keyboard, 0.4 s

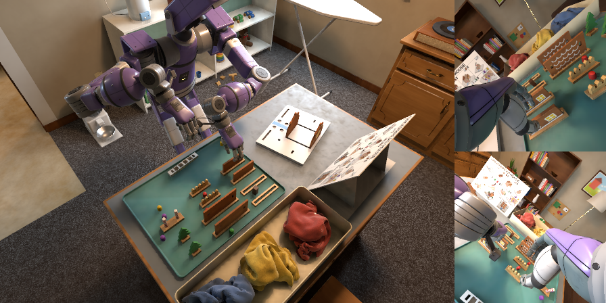R -148 723 723, 0 100 0, 79 0 -61, 41, tips 15 19 124, 21 75 126, 4 75 126, -13 75 122. L 16 900 760, 7 100 5, -66 1 75, 31, tips 15 -24 124, 24 -69 125, 6 -70 125, -10 -41 66. Base. Camera 1816, 0 76 65, 100 1 0

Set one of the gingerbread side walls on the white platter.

L> f6 x2 thumb 0 -2 0 index 0 1 0 middle 0 2 0
